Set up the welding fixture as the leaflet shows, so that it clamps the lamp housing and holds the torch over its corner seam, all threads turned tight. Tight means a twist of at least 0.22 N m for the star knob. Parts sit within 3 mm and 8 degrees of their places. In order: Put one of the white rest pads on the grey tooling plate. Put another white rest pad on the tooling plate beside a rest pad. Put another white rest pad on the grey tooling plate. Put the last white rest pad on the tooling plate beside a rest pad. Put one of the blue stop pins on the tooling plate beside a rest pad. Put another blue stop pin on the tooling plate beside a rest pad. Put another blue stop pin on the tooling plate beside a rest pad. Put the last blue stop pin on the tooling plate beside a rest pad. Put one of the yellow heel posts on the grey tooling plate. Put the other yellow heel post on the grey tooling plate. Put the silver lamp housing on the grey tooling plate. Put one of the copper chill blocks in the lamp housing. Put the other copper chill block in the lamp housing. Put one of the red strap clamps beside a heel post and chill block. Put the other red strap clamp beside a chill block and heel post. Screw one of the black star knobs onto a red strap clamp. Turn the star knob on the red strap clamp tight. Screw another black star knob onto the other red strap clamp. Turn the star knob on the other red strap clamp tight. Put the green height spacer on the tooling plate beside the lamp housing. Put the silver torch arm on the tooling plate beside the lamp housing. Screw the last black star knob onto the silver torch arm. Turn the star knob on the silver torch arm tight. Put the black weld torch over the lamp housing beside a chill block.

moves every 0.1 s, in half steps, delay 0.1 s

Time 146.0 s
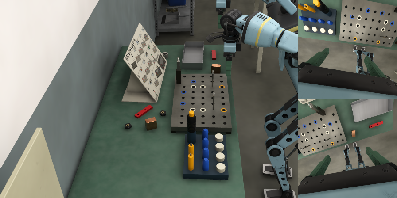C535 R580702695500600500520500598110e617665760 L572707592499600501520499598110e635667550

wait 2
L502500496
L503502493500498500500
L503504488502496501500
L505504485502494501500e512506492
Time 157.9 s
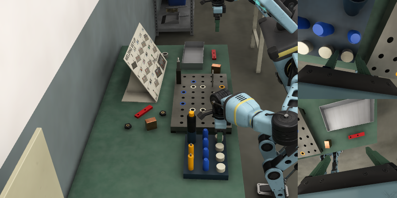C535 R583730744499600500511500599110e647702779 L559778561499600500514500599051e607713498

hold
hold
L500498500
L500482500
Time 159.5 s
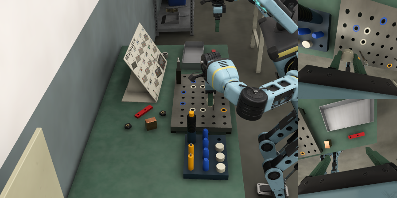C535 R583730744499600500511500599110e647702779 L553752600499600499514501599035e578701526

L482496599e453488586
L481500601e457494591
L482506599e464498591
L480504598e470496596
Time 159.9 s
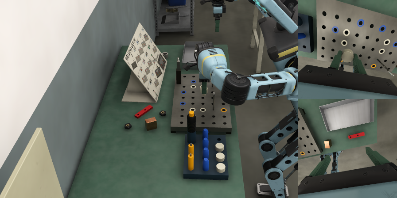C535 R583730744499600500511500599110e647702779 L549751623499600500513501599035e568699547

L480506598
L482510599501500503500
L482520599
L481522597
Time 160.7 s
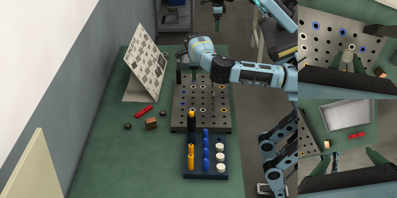C535 R583730744499600500511500599110e647702779 L543763663499600499514501599035e565705588

L496544509
L499526497
hold
hold
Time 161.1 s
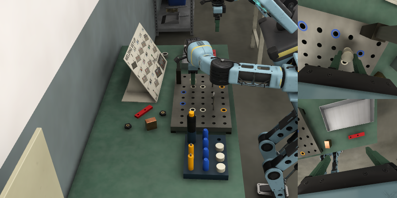C535 R583730744499600500511500599110e647702779 L543769664498600500514500599035e565709589

L500500500
hold
L502502501
L502504501
L502506501
L502508501
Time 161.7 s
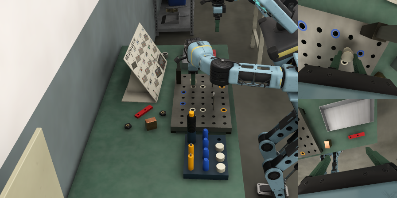C535 R583730744499600500511500599110e647702779 L543769664498600500514500599035e565709589

L500510500
L500510500501500498500
L500510500
L500510500
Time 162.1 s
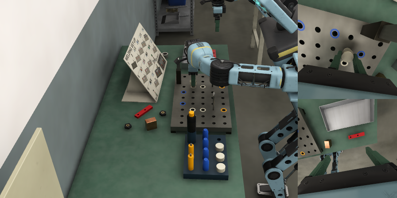C535 R583730744499600500511500599110e647702779 L543771664499600500514500599035e565710589

L498510499
L500510500
L500510500
L500510500
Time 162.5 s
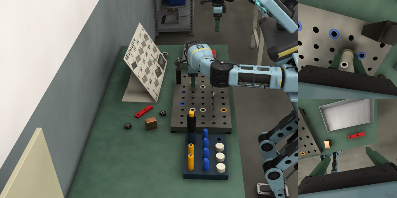C535 R583730744499600500511500599110e647702779 L543774664499600500514500599035e565712589

L500510500
L500510500
hold
hold
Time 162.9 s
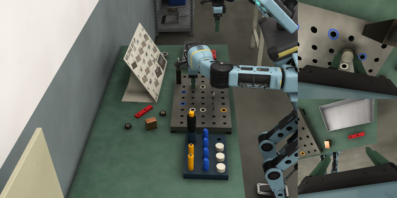C535 R584730744499600500511500599110e647702779 L543775664499600501514500599035e565713589

hold
L500500500
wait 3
L500500500500500500510
hold
hold
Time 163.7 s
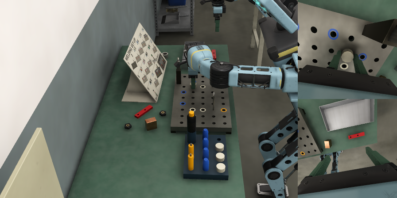C535 R583730744499600500511500599110e647702779 L543775665499600500514500599045e565713589

hold
L500494500
L500476500
L501458492
L503448473
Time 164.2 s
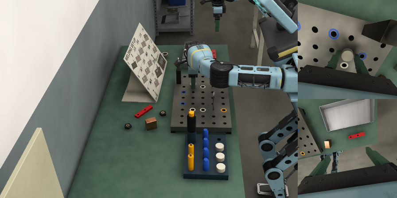C535 R583730744499600500511500599110e647702779 L543772664499600500514500599045e564711588

L508448449
L512464420e493472418
L515478397
L517490389498500499500
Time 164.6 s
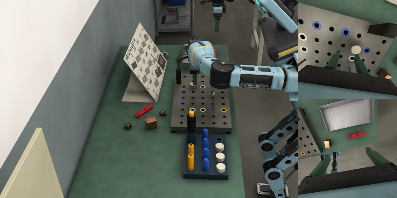C535 R583730744499600500511500599110e647702779 L544762651499600500514500599045e563705570

L516496391498500499506
L516502391
L517506394e526498398
L516506391e533496401
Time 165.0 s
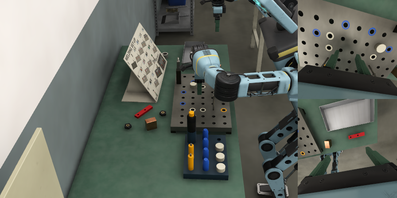C535 R583730744499600500511500599110e647702779 L548762626498600500513500599051e567705547

L516506391
L518512392
L517512394
L515512393
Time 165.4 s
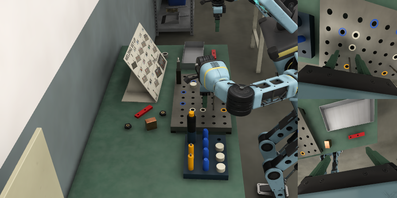C535 R583730744499600500511500599110e647702779 L551764602498600500514500599051e578707525

L514512395e564504419
L515512393e571506424
L517512394e578510428
L515514393e581508436
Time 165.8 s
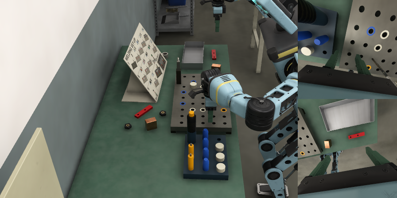C535 R583730744499600500511500599110e647702779 L553766578499600500514501599051e594709507

L517518394
L514516399
L513514407500498500500
L510512428
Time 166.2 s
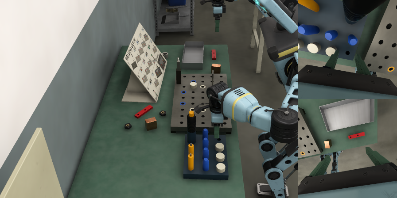C535 R583730744499600500511500599110e647702779 L557770555499600500513501599051e612712496

L505508454
L502502481
hold
L500500500
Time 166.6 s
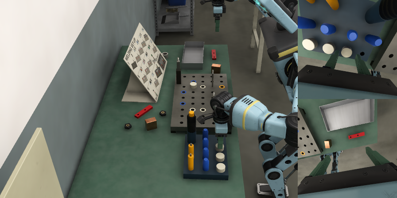C535 R583730744499600500511500599110e647702779 L558771547499600500513500599051e616712494

hold
L500504500
L500516500
L499526497
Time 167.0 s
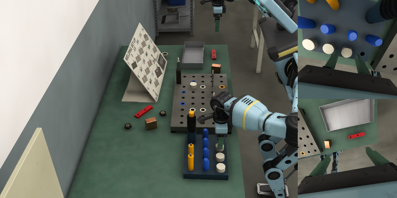C535 R583730744499600500511500599110e647702779 L558773547499600499513501599051e616712494

L499528497498502499500
L500524500
L500514500500500500500
L500506500
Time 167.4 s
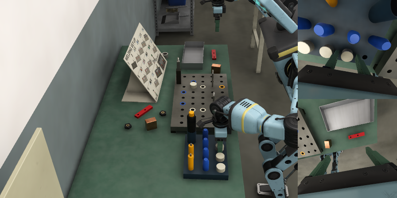C535 R583730744499600500511500599110e647702779 L557778546499600499514501599051e615714494

L500502500
hold
L500500500500500500475
hold
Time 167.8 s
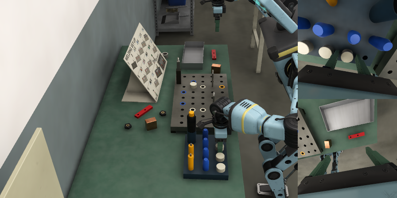C535 R583730744499600500511500599110e647702779 L557778546499600499513501599048e615714494

hold
hold
hold
L500486500
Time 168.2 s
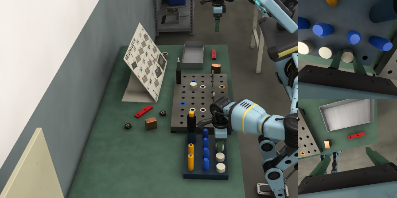C535 R583730744499600500511500599110e647702779 L557778546499600499513501599035e615714494

L500466500
L499442502
L498424504
L491424525e476476509
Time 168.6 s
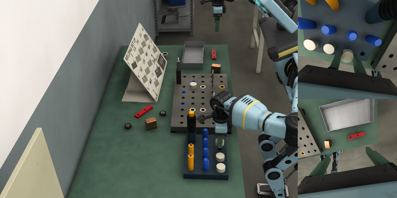C535 R583730744499600500511500599110e647702779 L557768546499600499513501599035e616712494

L480438555
L472454577
L471468590
L472476597
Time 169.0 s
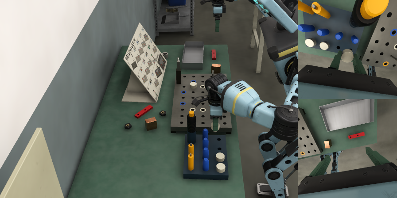C535 R583730744499600500511500599110e647702779 L552755562499600499513502599035e602707502

L476482599e424478558
L478486599e428478564
L481488601e432480568
L484492605
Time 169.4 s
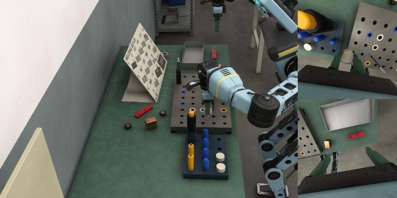C535 R583730744499600500511500599110e647702779 L548752581499600499513502599035e589703512

L487496604
L491498603
L496498603e453490582
L499502605e457490586
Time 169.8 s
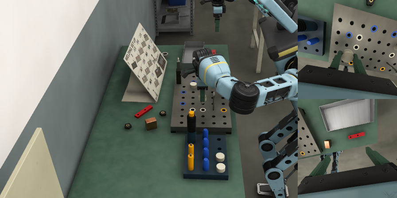C535 R583730744499600500511500599110e647702779 L546751608499600499513501599035e573700534

L500504603e464494587
L505504603e469498589
L509508603e475498592
L513514602e480500594
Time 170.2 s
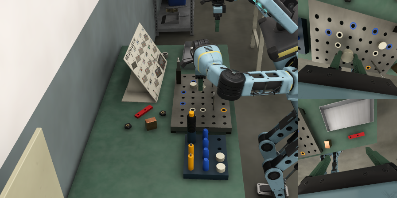C535 R583730744499600500511500599110e647702779 L548752631499600499513501599035e566699555

L514516601
L518518598
L523528596
L521538586
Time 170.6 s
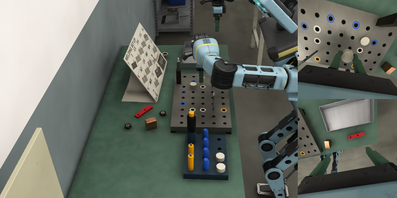C535 R583730744499600500511500599110e647702779 L552757653499600499513501599035e564702575

L518548572
L512550542e503520543
L504546515
L500528500
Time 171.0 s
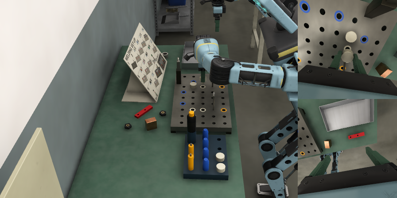C535 R583730744499600500511500599110e647702779 L555767663499600499513501599035e564707585

L499512497
hold
hold
hold
L500500500
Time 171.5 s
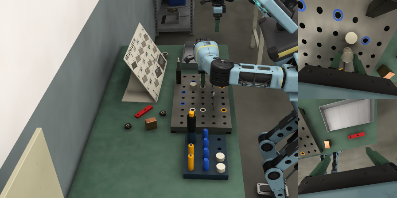C535 R583730744499600500511500599110e647702779 L555769663499600500513500599035e564708585

L500502500
L500506500
L500508500
L499508502
L499508502
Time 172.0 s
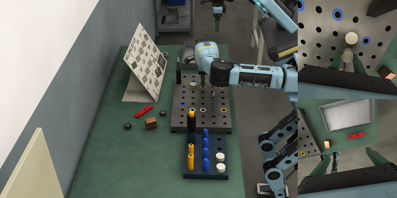C535 R583730744499600500511500599110e647702779 L555770663499600500513500599035e564708585

L500510500
L500510500502500501500
L500510500
L500510500
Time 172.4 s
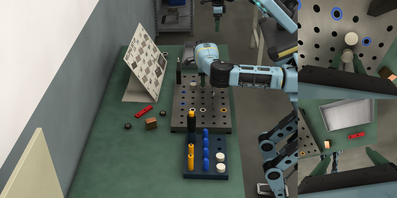C535 R583730744499600500511500599110e647702779 L555773663499600500513500599035e564710585

L500510500
L500510500
L500510500
L500510500
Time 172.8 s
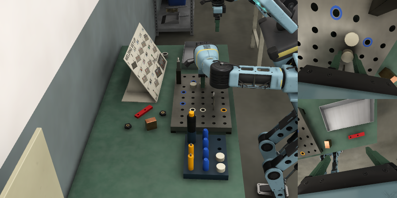C535 R583730744499600500511500599110e647702779 L555775663499600501513500599035e564711585

L500506500
hold
hold
L500502500500500500511
hold
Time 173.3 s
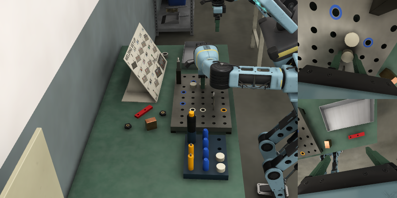C535 R583730744499600500511500599110e647702779 L555775663499600501513500599035e564711585

hold
hold
L500492500
L500474500
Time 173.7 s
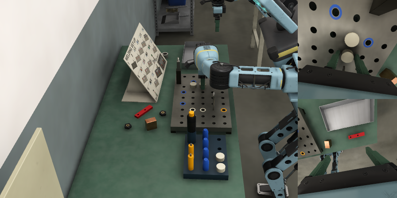C535 R583730744499600500511500599110e647702779 L555775663499600500513500599046e564711585

L500450496
L501426483e500456480
L501414463e499450467
L501422439e500456441
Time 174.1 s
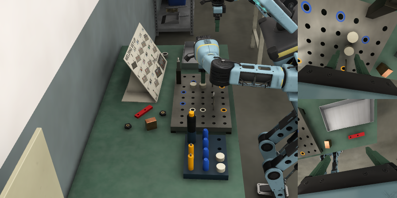C535 R583730744499600500511500599110e647702779 L555760659499600500513500599046e564703580

L502438418e502466418
L502456402e506474408
L503470396498500499505
L503478394
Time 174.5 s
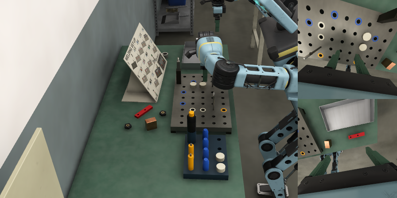C535 R583730744499600500511500599110e647702779 L555749638498600500513500599051e565697560

L503486394
L502492392
L503498390e538502401
L502502392
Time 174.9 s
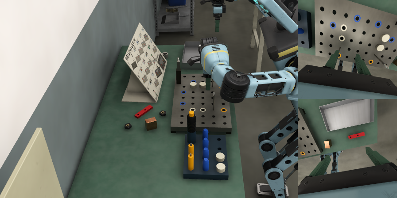C535 R583730744499600500511500599110e647702779 L555747618498600500513500599051e569698543

L502504392
L502508392
L503512394
L502514392e568516421
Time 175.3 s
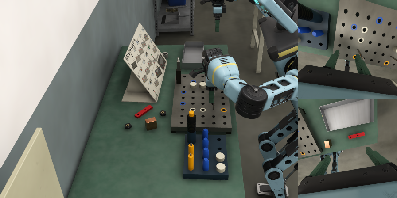C535 R583730744499600500511500599110e647702779 L555749590499600500513500599051e584702517

L502516392e571514429
L502520393e572520436
L503524396e574522443
L503524396
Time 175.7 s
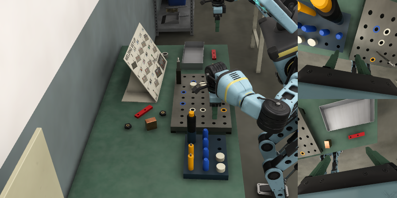C535 R583730744499600500511500599110e647702779 L555753567499600500513500599051e600706502

L503528394
L503534396
L502540402
L501548409
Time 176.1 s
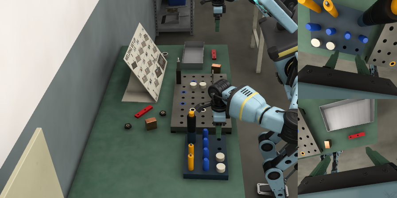C535 R583730744499600500511500599110e647702779 L556760544499600499513501599051e616710494

L502550422
L501546452
L500536476500498500500
L500520491
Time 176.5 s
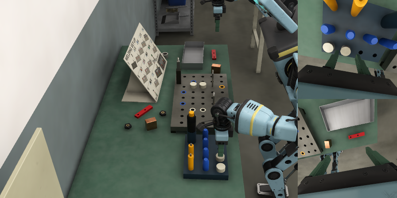C535 R583730744499600500511500599110e647702779 L556771532500600500513500599051e623713492

hold
hold
L502512501
L502526501
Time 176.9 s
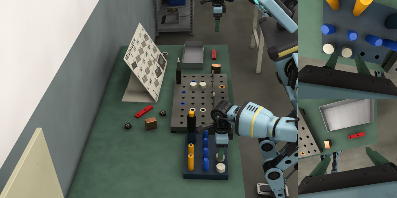C535 R583730744499600500511500599110e647702779 L556772532499600499513501599051e623713492

L501530503502502501500
L499526502
L500518500
L500510500
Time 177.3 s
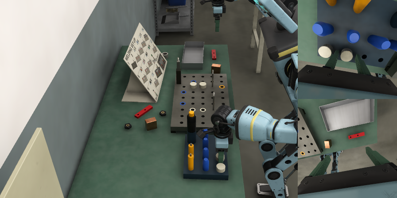C535 R583730744499600500511500599110e647702779 L556778532499600500514500599051e623714492

hold
hold
L500500500500498500475
hold
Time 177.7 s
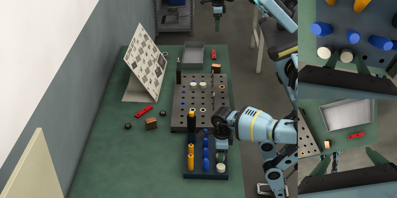C535 R583730744499600500511500599110e647702779 L556778532499600500513500599050e623714492

hold
hold
L501496503
L501478503500502500500
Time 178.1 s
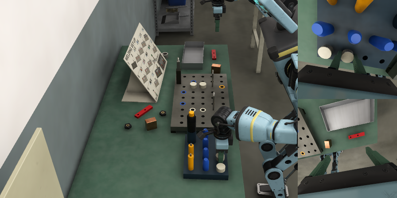C535 R583730744499600500511500599110e647702779 L556778531499600500513500599035e623714492

L499456502
L498432504
L498416510500500500500
L492420533
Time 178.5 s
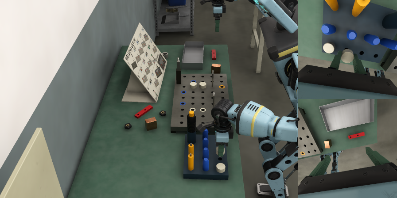C535 R584730744499600500511500599110e647702779 L556765532499600500513500599035e624712492

L483438563e447482516
L478456584e430476526
L475466596
L475478600
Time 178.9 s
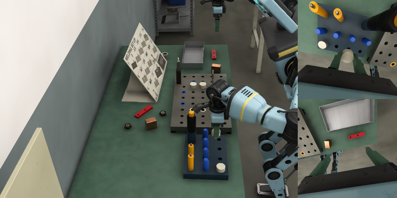C535 R583731744499600500511500599110e647702779 L551753550499600499513501599035e610708497

L475486600
L475492600
L474494602e422482562
L474500602e427484566
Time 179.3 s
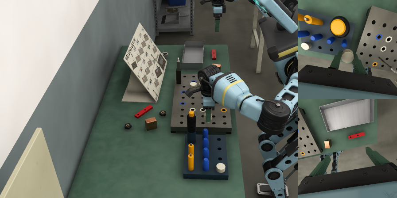C535 R583730744499600500511500599110e647702779 L546751572499600499513501599035e592705509

L474504602e432488568
L475508600e437494573
L474514602e438500580
L475522600e443506584
